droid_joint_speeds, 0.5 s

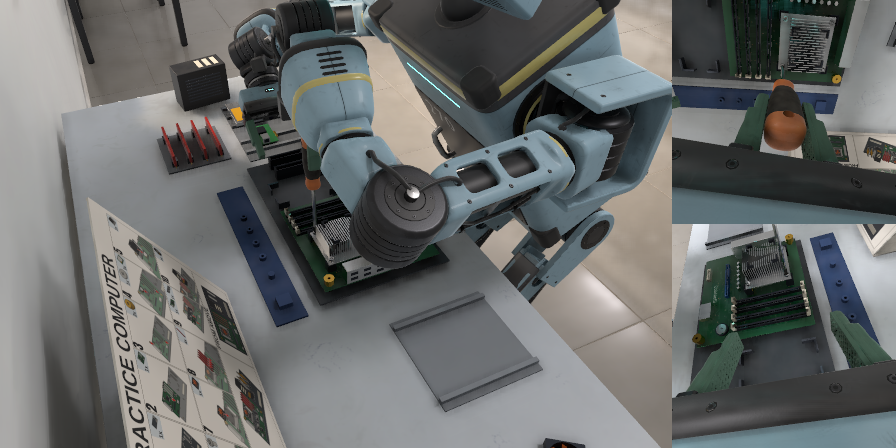R joints 79 65 -49 129 -69 57 -41, 397 -137 130, 0 82 -57, 100 1 0, 90. L joints 121 13 -66 108 97 -114 -93, 405 24 210, 1 3 -100, 15 99 3, 32. Torso joints 355. Base. Camera 659 735 732, -29 -69 -66, -92 40 -2

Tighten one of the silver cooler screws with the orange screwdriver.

[-0.01, 0.00, 0.00, 0.00, 0.00, -0.01, -0.01, 0.18, 0.04, 0.01, -0.01, -0.02, 0.03, 0.01, -0.02, 1.00, 0.004, 0.000, 0.000, 0.000]
